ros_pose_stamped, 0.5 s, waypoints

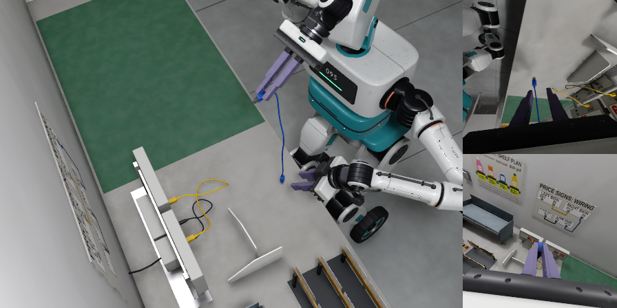R 468 77 569, 82 0 -58, 10 -98 15, 12. L 402 152 158, 21 -63 -74, 95 32 0, 36. Base. Camera 933 684 1522, -27 -46 -85, -79 60 -8
right_pose: {position: {x: 0.4676, y: 0.0772, z: 0.5690}, orientation: {x: 0.884, y: 0.081, z: 0.459, w: 0.042}}
right_gripper: {position: 0.0117}
left_pose: {position: {x: 0.4015, y: 0.1522, z: 0.1584}, orientation: {x: 0.545, y: 0.759, z: -0.208, w: 0.291}}
left_gripper: {position: 0.0357}
base: {forward: 0.0000, left: 0.0000, turn_left: 0.000}

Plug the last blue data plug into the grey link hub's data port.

right_pose: {position: {x: 0.4675, y: 0.0773, z: 0.5690}, orientation: {x: 0.884, y: 0.081, z: 0.459, w: 0.043}}
right_gripper: {position: 0.0000}
base: {forward: 0.0002, left: 0.0000, turn_left: 0.000}
